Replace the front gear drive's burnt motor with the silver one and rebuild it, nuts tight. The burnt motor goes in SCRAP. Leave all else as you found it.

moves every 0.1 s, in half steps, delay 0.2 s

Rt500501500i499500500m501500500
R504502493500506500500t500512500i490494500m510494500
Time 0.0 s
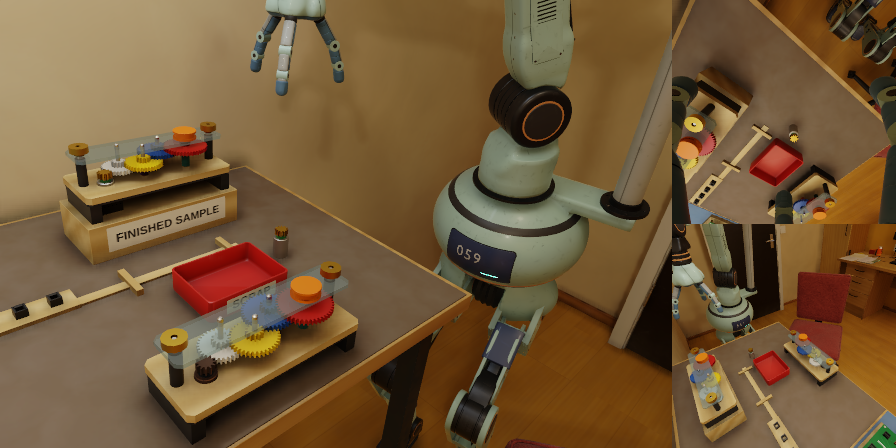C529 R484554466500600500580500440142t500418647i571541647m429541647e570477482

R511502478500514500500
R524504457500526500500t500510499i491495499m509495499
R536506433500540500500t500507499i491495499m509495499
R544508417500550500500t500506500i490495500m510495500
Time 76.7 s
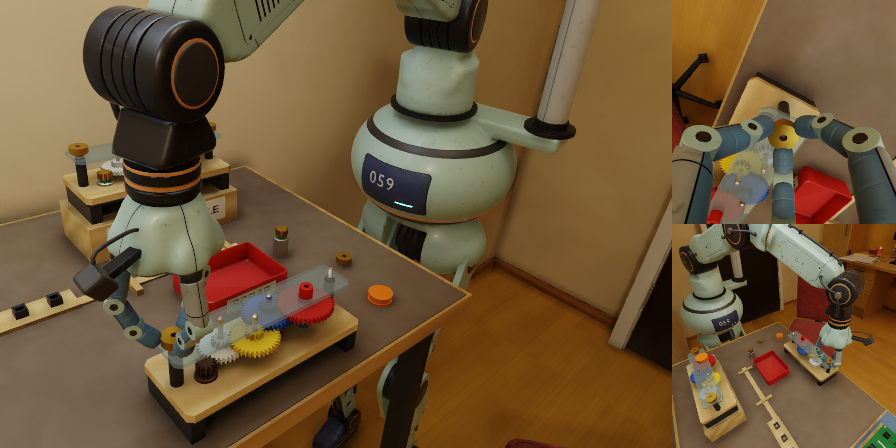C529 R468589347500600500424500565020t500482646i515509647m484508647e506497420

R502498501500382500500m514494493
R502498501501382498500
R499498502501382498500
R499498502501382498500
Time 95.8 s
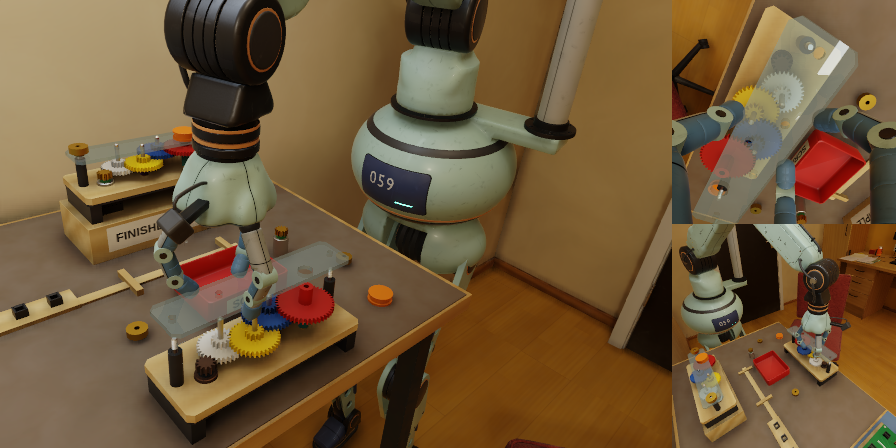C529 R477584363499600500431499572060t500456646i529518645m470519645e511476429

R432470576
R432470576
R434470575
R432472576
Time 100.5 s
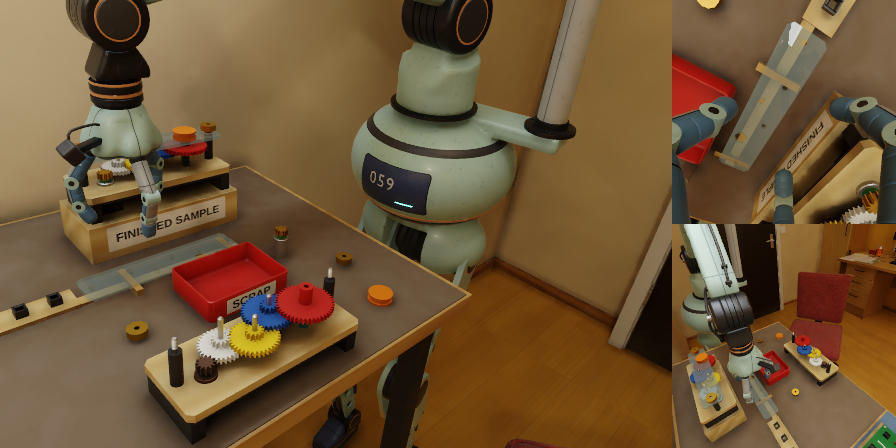C529 R437589407501600500431501572084t500450647i543525647m457525647e491472450

R535454480500482500500
R569484462500466500500
R587506451500458500500
R588512449500456500500
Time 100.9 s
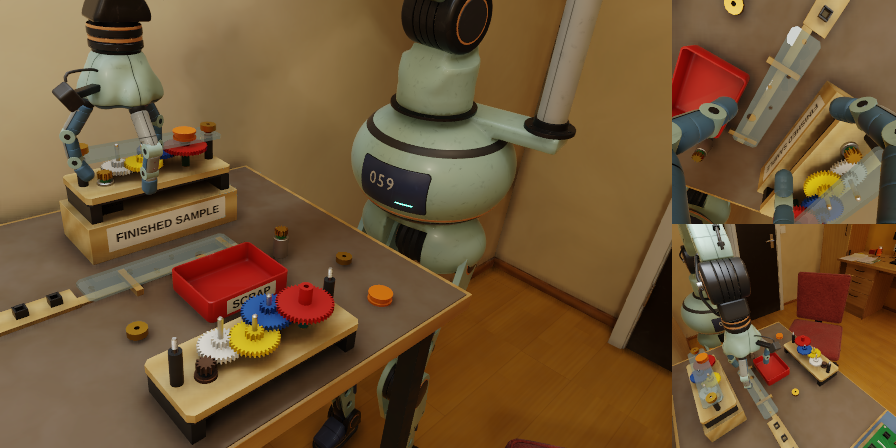C529 R440574406501600500427501568084t500450647i543525647m457525647e496464452

R591516449501456498500
R591516449500456500500
R591518449500456500500
R592518447498454499500
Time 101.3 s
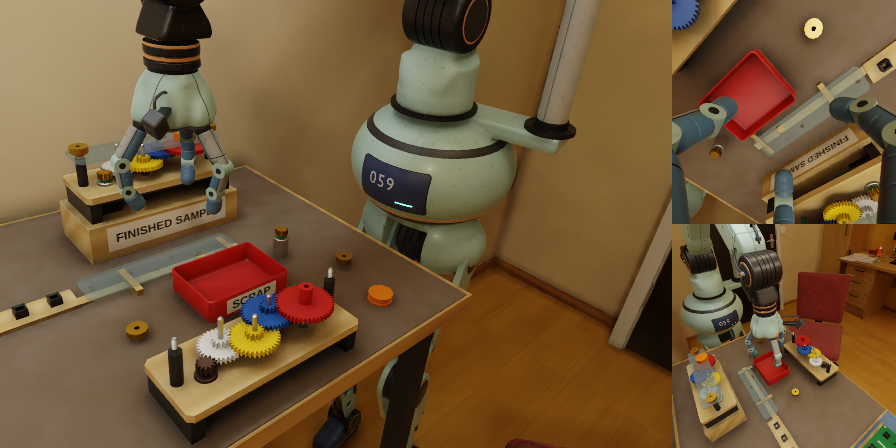C529 R459576395500600500409500541084t500450647i543525647m457525647e505462447

R592518447498454499500
R591516449500456500500
R590516450500456500500
R581516454498460499500
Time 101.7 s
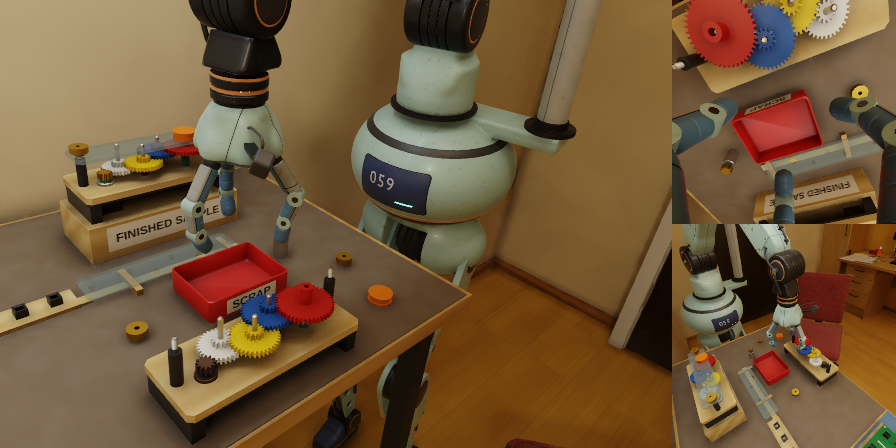C529 R479580383500600500400500508084t500450647i543525647m457525647e514462441

R557516467498472499500
R532514480500484500500
R516510490501492498500
hold
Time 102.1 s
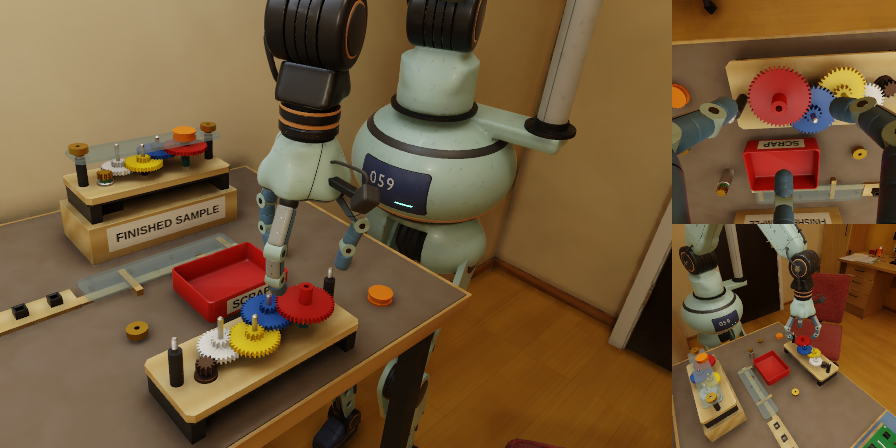C529 R496584374499600500402499480084t500450647i543525647m457525647e521464435

R500500500498500499500
hold
hold
R499512502t500505500i496498500m504498500
